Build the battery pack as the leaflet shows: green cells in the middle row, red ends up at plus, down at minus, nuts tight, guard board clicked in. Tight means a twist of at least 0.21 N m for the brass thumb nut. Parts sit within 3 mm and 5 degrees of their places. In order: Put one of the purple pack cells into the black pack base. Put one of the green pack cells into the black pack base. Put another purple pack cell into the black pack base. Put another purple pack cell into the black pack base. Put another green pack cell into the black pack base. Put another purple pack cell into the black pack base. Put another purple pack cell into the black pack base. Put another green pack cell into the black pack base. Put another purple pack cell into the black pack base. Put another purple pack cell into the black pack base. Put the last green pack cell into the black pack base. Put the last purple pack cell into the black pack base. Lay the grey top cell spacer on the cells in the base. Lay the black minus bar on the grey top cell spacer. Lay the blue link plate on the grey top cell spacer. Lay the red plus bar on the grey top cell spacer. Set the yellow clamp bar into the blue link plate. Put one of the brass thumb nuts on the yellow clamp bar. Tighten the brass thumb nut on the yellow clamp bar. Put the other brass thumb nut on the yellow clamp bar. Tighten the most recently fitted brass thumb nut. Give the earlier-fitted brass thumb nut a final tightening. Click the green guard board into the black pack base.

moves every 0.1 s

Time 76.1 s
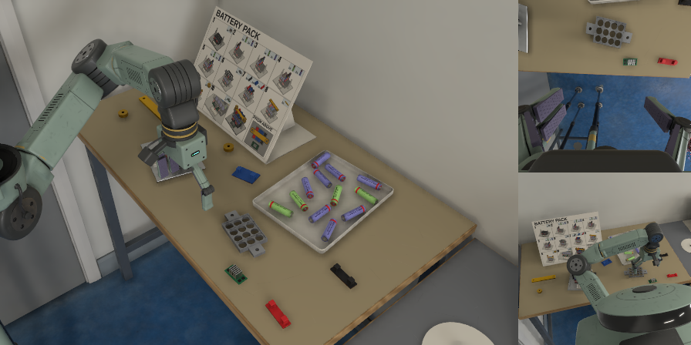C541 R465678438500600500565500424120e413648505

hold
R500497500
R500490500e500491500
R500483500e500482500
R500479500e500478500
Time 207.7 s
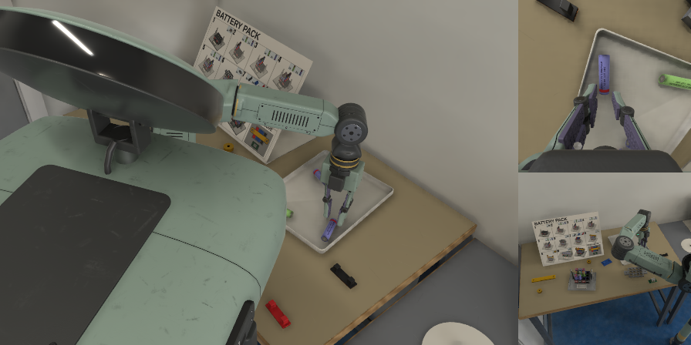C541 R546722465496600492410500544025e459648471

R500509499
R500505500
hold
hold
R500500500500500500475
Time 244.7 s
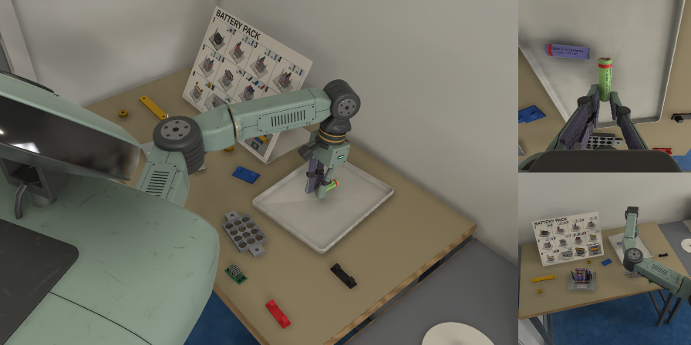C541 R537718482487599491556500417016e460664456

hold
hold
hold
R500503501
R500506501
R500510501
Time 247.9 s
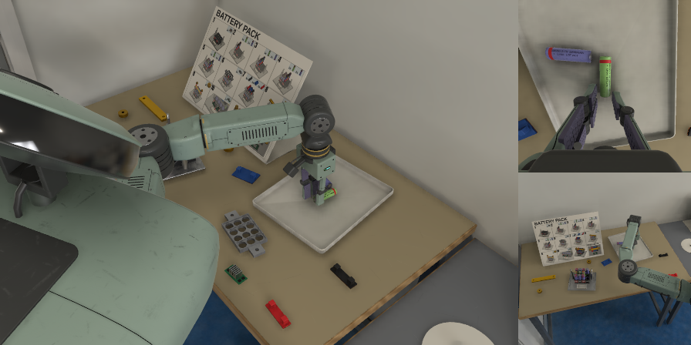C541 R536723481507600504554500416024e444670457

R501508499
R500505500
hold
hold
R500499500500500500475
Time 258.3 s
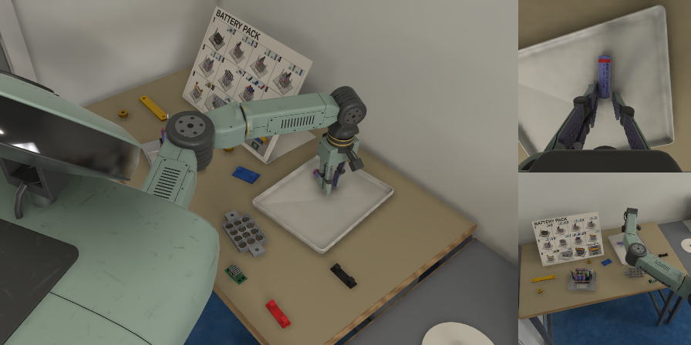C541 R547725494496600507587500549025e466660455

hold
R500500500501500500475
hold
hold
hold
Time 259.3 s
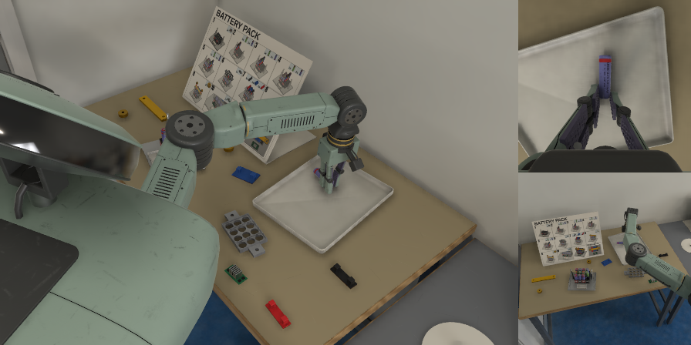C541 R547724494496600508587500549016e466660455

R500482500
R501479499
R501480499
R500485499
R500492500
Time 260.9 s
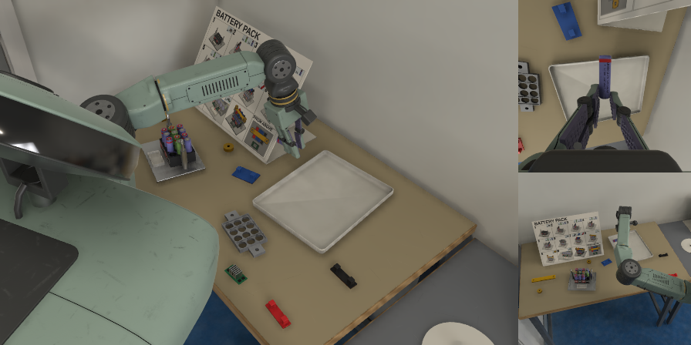C541 R519692493526596509571474566016e422649450

R429481505492485475500
R433492507491486475500
R438498509490487475500
R439499511489487475500
R443499514488488475500
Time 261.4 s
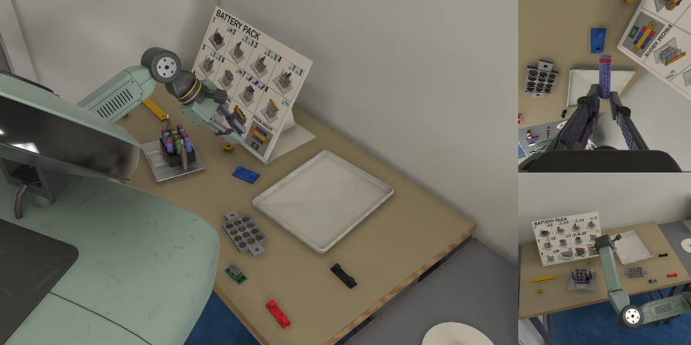C541 R484686497565576508535462586016e386671430

R445499516487489475500
R449499519486491476500
R450499522485492476500
R455499524484494476500
R457500526483494476500
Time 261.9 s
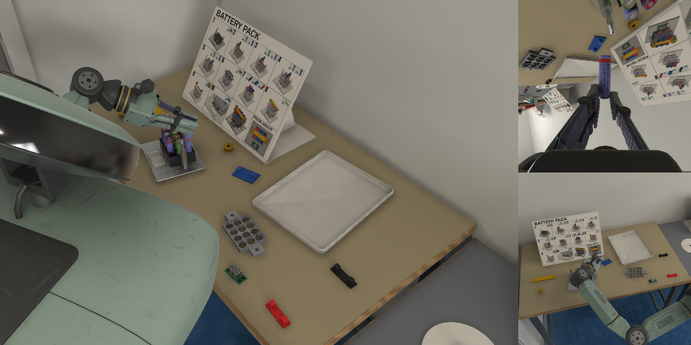C541 R456685507591541505505477597016e380692421

R462505526483496477500
R468512524485498479500
R478522519489499485500
R487530513493499491500
R496530506497499496500
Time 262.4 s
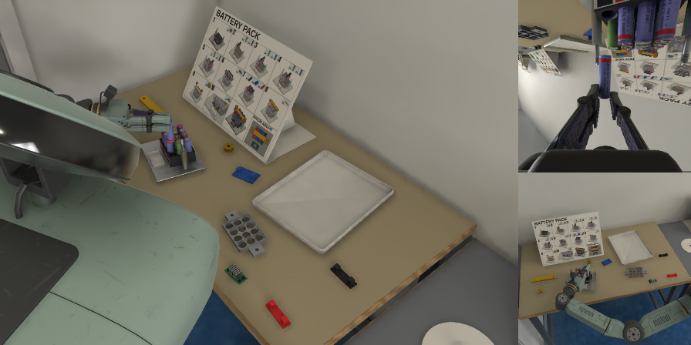C541 R441694517599510503497500600016e388701426

R500528503
R501519502
R501510501
hold
hold
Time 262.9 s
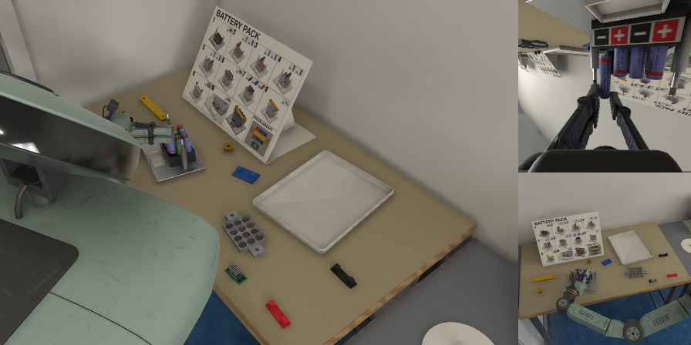C541 R441703518600509504496501600016e390705426

hold
R500502500499500500500
R499504500
R499506500
R500506500
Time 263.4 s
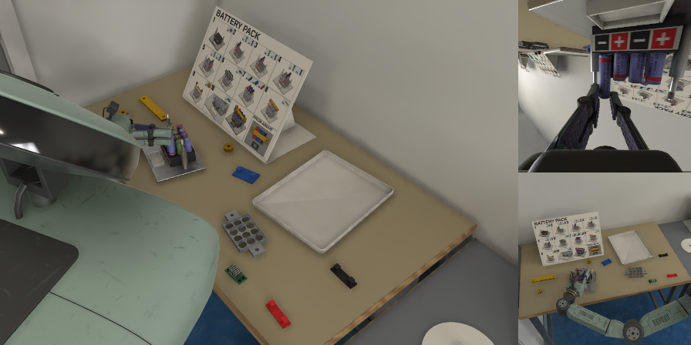C541 R440704518600509504496502600016e390705427

R500506500
R500505501
hold
hold
hold
R500502500
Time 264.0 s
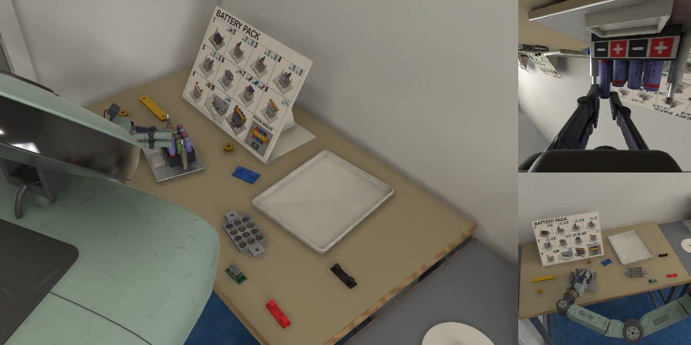C541 R441706519600509504496502600016e391706427

R500505500
R500507500
R500507499500500499515
R500504499500500499506
R500501500
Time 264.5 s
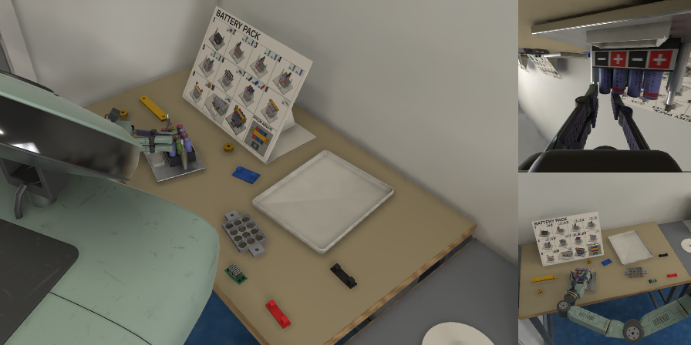C541 R440709518600508504496502600023e392707427

hold
hold
R500496500
R500489499
R502475497501500502500
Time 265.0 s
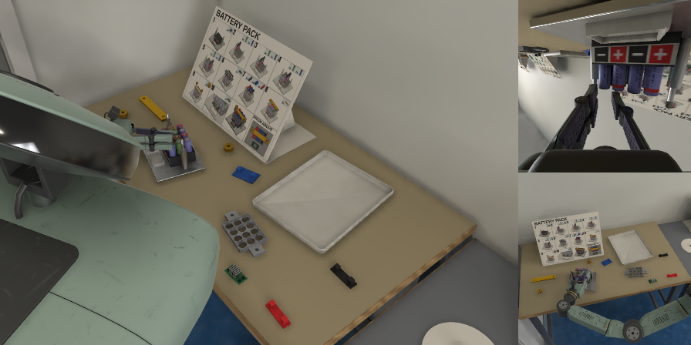C541 R441707518600508504496502600023e391706427

R505463493503501505500e486482496
R514459483508502513500
R524465471514503520540
R533478460519506527540
R538492454521509531540
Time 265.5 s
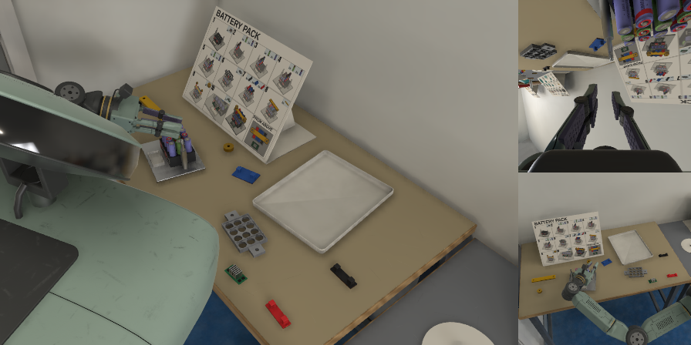C541 R451689507593536503504482598026e380695420

R538502452520512532540
R538507450519515533540
R538514451517518533540
R538522452515520533534
R538529453512521533500e516454523
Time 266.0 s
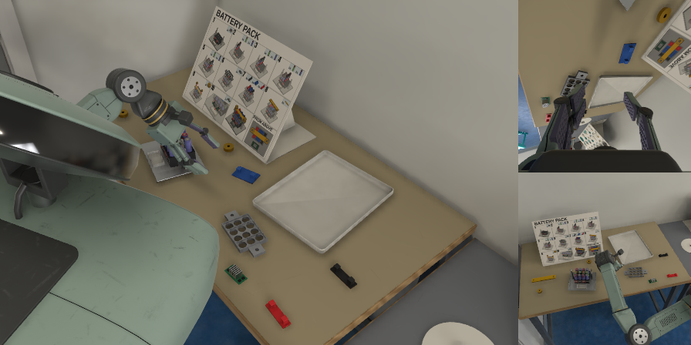C541 R472695481556583502547466582068e377675420

R537533452510522532500e528452530
R536535454507523531500e539459537
R534536456504522529500
R526533468502516522500
R517528481500510514500
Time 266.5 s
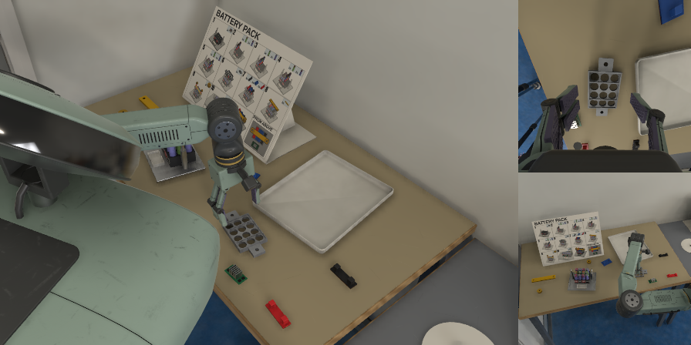C541 R490713459506600500584494553084e397656439

R509520491500506507500
R503511498500502502500
hold
hold
R500500500
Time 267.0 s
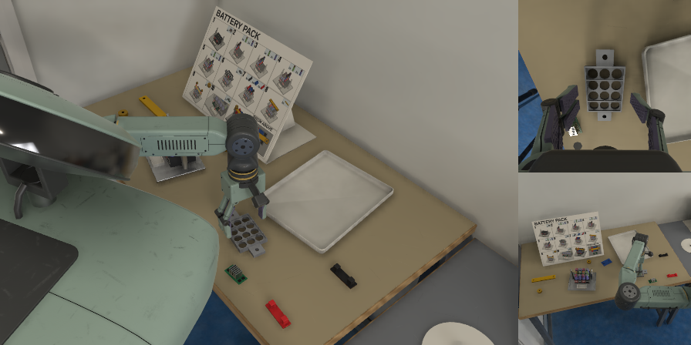C541 R492719456500600500587500549084e403656442

hold
hold
R500504501
R500508501
R499513501
R499516500500501500500
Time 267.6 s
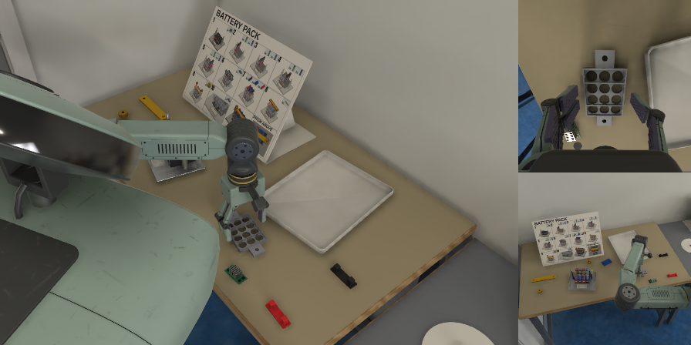C541 R492724457500600500587500549084e403658443

R500514500
R500510500
hold
hold
R500500500
R500500500500500500460
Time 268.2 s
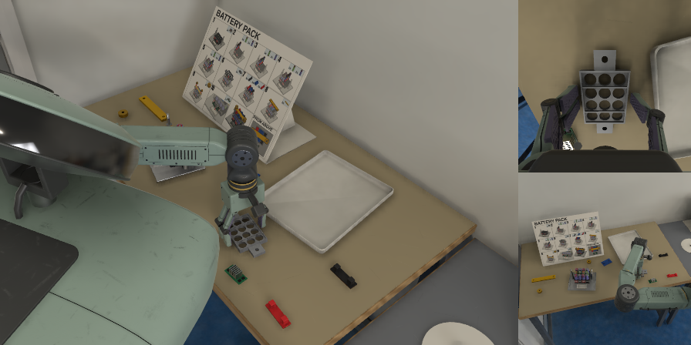C541 R492727457500600500588500548084e403660443

R500500500500500500460
R500500500500500500460
R500500500500500500460
R500500500500500500460
R500500500500500500490
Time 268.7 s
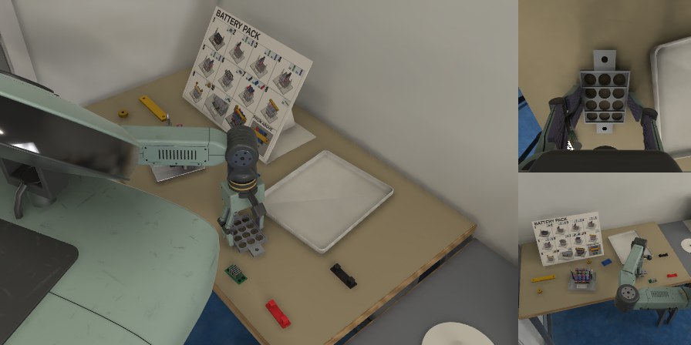C541 R492727457500600500588500548071e403660443

R500500500500500500490
R500500500500500500490
R500497500
R501492500
R501485500
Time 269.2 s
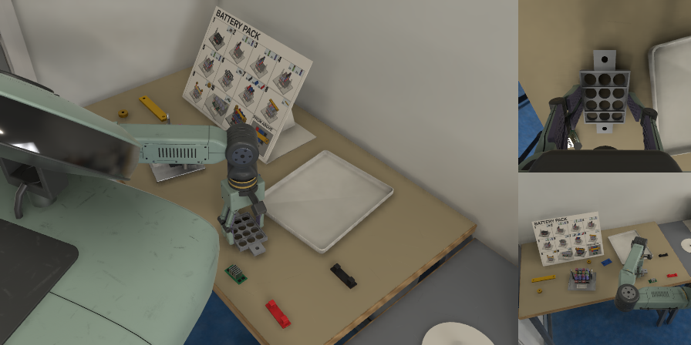C541 R492725457500600500588500548071e403659443

R500480500
R499479500
R500483500
R500489500
R500495500
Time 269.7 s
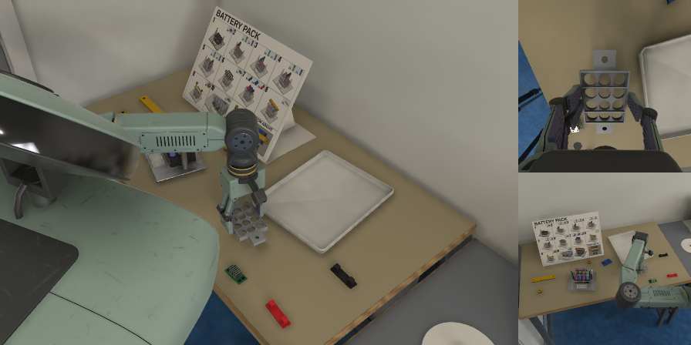C541 R492716457500600500588500548071e403655442

hold
hold
R500496501
R498490504
R493478512
R486468523
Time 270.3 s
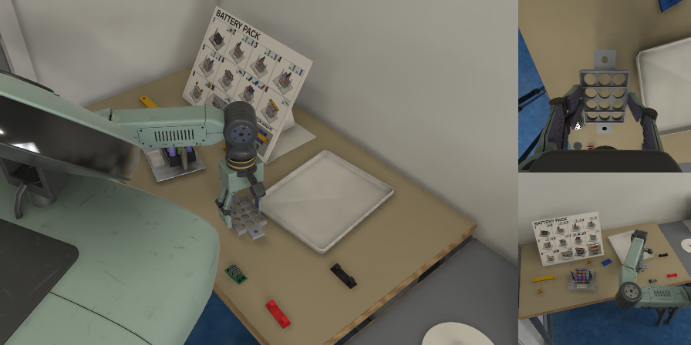C541 R491711459500600500588500548071e402653441

R477464536499501500500
R471467546500502500500
R467479551500502500500
R466491551501502501500
R465498553501502501500
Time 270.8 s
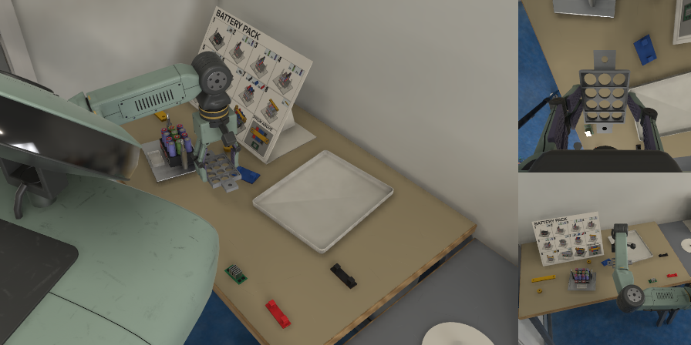C541 R475698482501600499589500546071e398650437

R465499554501502501500
R466499552
R466499552501502501500
R467500553
R467501554501502500500
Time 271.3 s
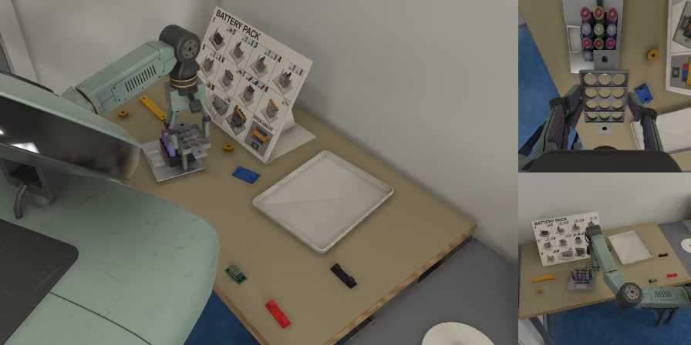C541 R456697511500600498591500543071e402652441

R471501547
R476501538502501501500
R485502525
R493504513
R498506507501501501500
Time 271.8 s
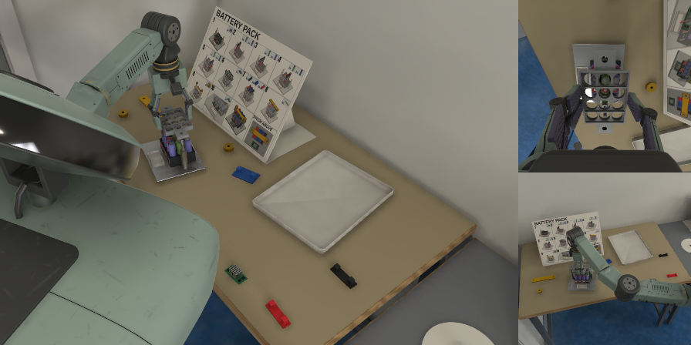C541 R445697527501600499591500541071e411653446

R500507503
R500505501
R500502500
hold
hold
R501501500
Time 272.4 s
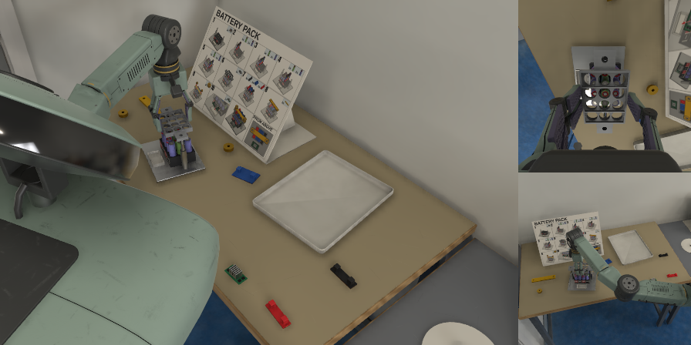C541 R445699528500600500592500540071e411654446

R501502500
R501504501
R500505501
R500506500
R500506499
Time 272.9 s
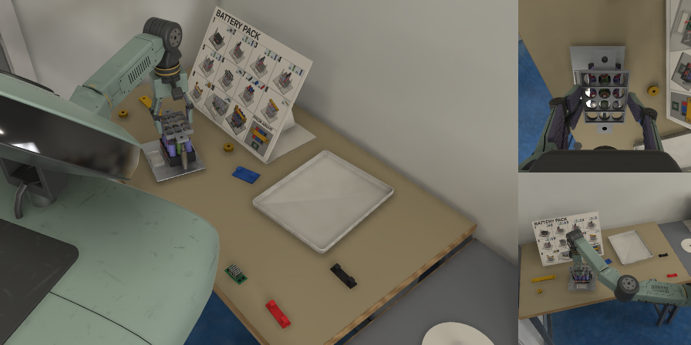C541 R445702528500600500592500540071e411655446

R500504500
R501503500
hold
hold
hold
R500501500
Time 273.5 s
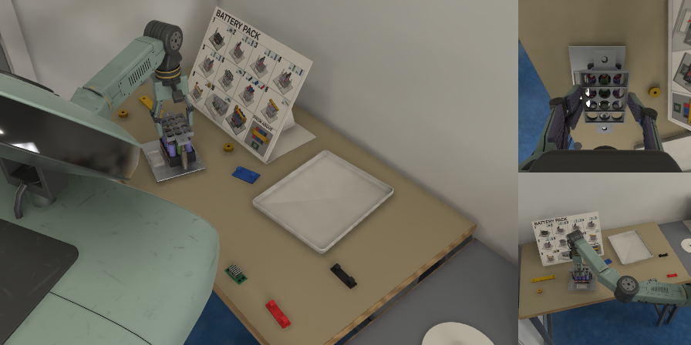C541 R445703528500600500592500540071e410656446

R500503500
R500505500500499500500
R501505500
R501503500
R501503500
R500504501500501500500
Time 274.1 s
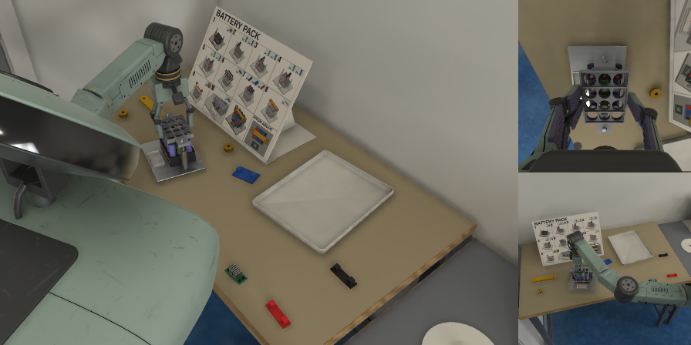C541 R445704528500600500591500541071e410657447

R500505501
R500507501
R500508500
R500510500500500500500
R500513501
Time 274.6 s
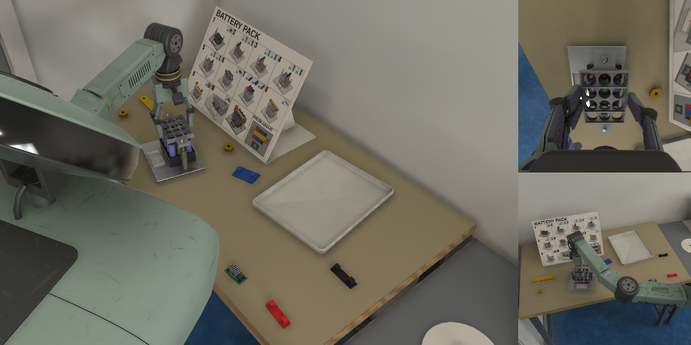C541 R445704529500600500592500540071e410657447

R500515501
R500518501
R500520501
R500516501
R501503500
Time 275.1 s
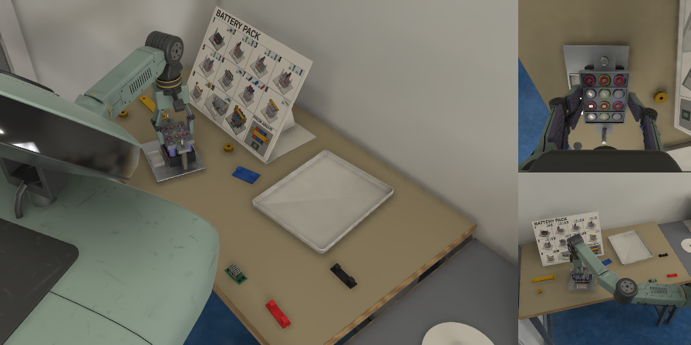C541 R445710529500600499591500541071e410660447

R501502500
R500503500
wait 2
R501502500
R501501500500500500514
R501501500500500500510
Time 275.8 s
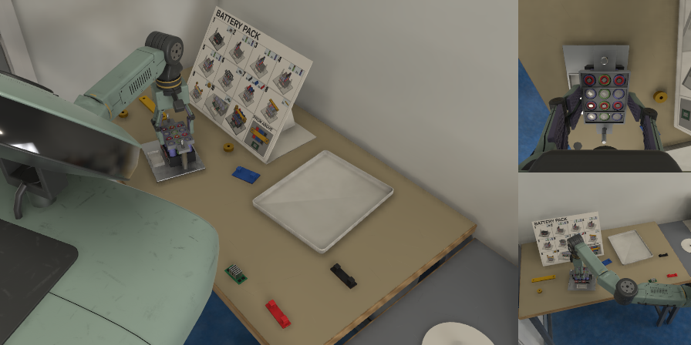C541 R445710529500600499591500541073e410660447

hold
hold
R499498501
R499495501
R500489500
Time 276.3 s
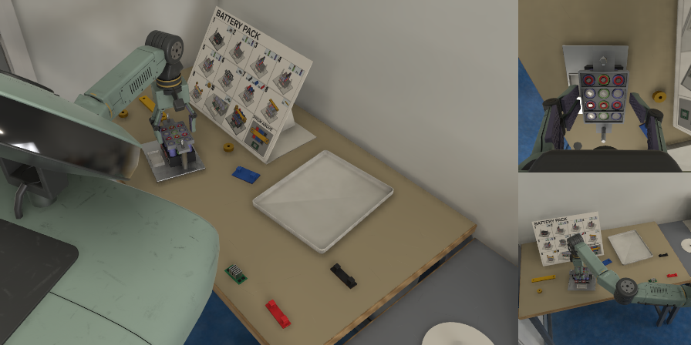C541 R445709529500600499591500541081e410659447

R501480498
R504474495500502500500
R512478487500505500500
R522487477500509500486
R531495465500513500500
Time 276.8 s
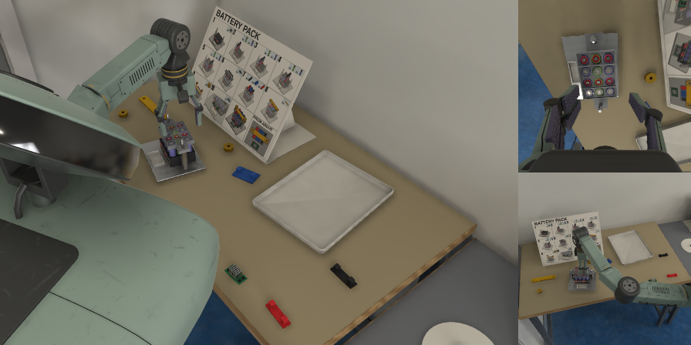C541 R452699521500600500595500531078e408654445

R538499457500515500500
R541500455500516500500
R542501456499517500500
R543500455499517499500
R543499454499517499500
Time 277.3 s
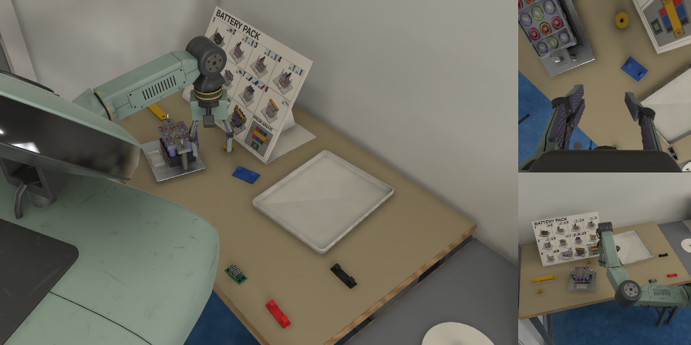C541 R477699495500600501600500498067e405653443

R545499452499517500500
R546499453499516500500
R545500454499517500500
R543499454499517499500
R542499456499516499500
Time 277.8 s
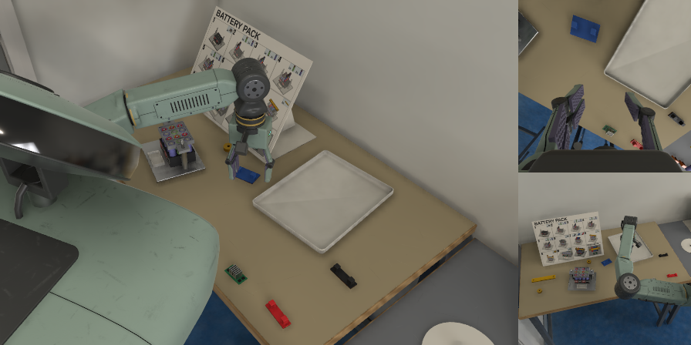C541 R498699473500600501596500471067e412652446

R542499456499517500500
R544500455499518500500
R544500455499517499500
R545502454499517499500
R544505454500517500500
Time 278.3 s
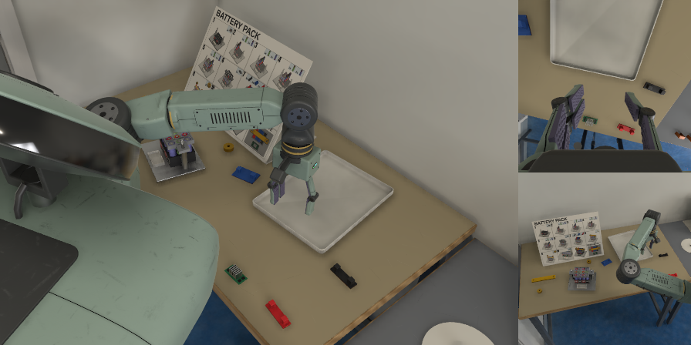C541 R522699450500600500582500443067e430651452

R543512454500517500500
R542521456499516499500
R539528460499515499500
R535532463500514500500
R526531471500511499500
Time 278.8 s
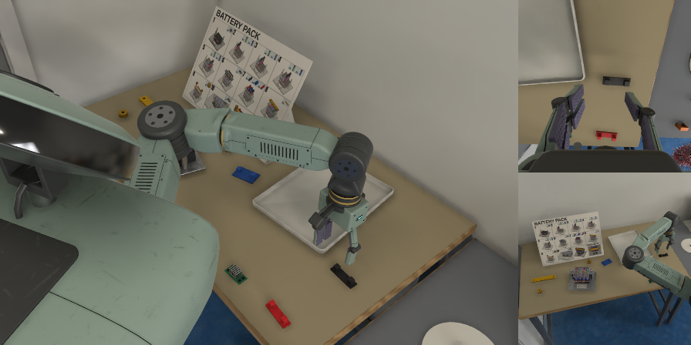C541 R543712428499600500562501422067e455654455

R516526482500506499500
R507517493500503499500
R503510498
R500504500
hold
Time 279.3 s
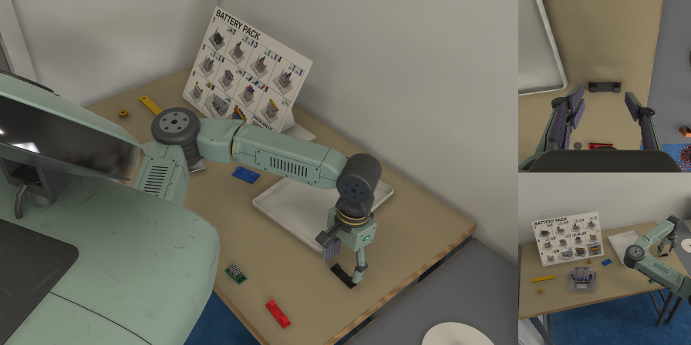C541 R546719425500600500559500419067e461659455

hold
hold
R501503500
R501507500
R500511500
R500513500499501500500
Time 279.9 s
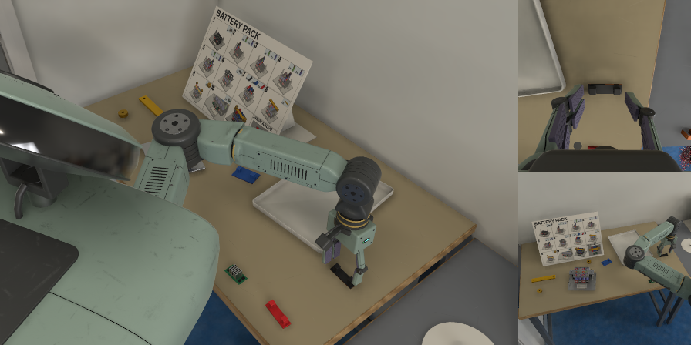C541 R546721425500600500559500419067e461660455

R500512500
R500508501500500500500
R500504501
hold
hold
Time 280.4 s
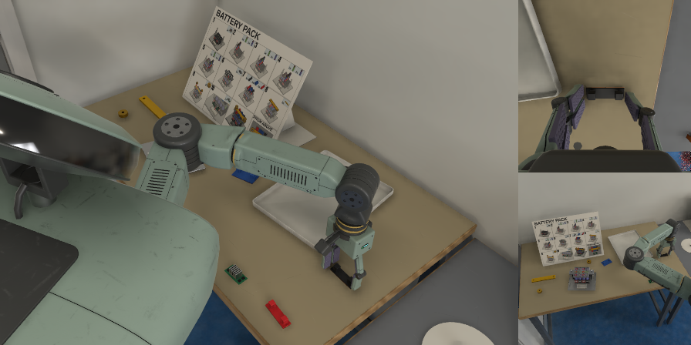C541 R546725425500600500559500419067e461662456

R500500500500500500460
R500500500500500500460
R500500500500500500460
R500500500500500500460
R500500500500500500460
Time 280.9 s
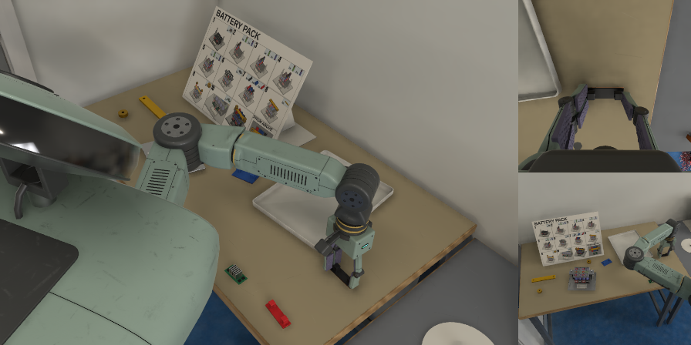C541 R546725425500600500559500419055e461662456

R500500500500500500490
R500499500500500500490
R500494500500500500490
R500488500
R501482500
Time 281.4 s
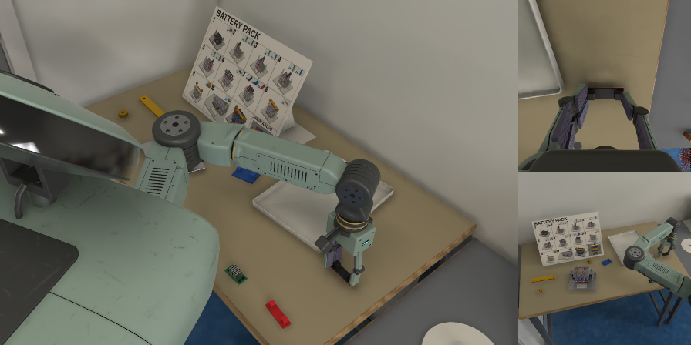C541 R546721425500600500559500419055e461660455

R501479500
R501480500
R501485500
R501492500
hold
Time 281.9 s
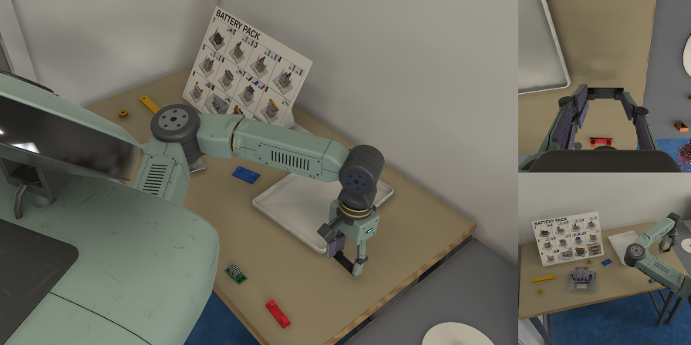C541 R546714425500600500559500419055e461656455

hold
hold
R499496500
R497490502500499500500
R490479509500496500500
R481469518499492500500
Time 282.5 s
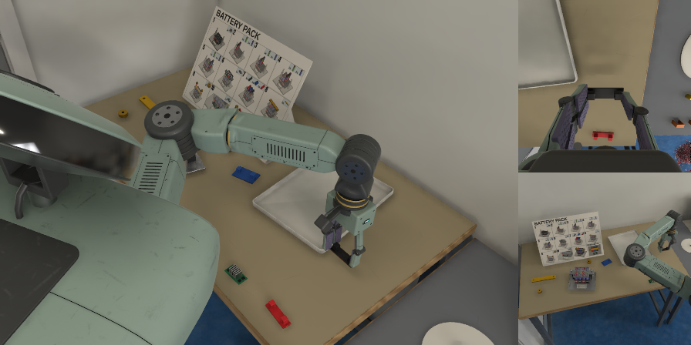C541 R543708427500600500562500421055e458654455

R471467530498488499500
R462470540498485499500
R457482544497483499500
R455493544497483500500
R455498543498483500500
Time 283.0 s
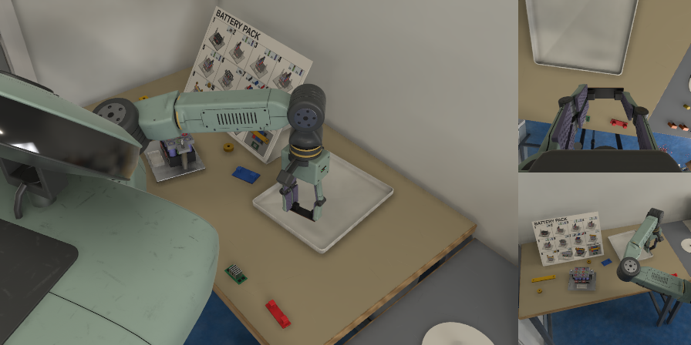C541 R522697449503600496582495443055e434652453

R455499544498482500500
R457500543497482500500
R458501544497482500500
R458501544498483500500
R457500545498482500500
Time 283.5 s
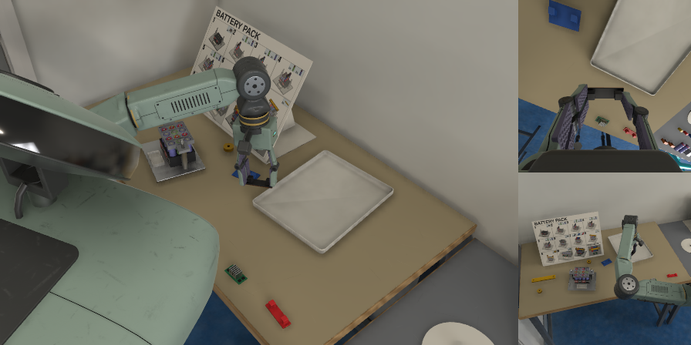C541 R498697472507599492596491473055e413655447

R458500544497482500500
R458500543497483501500
R457500543497483501500
R457500543497483501500e491487492
R456500544497482501500e495483493
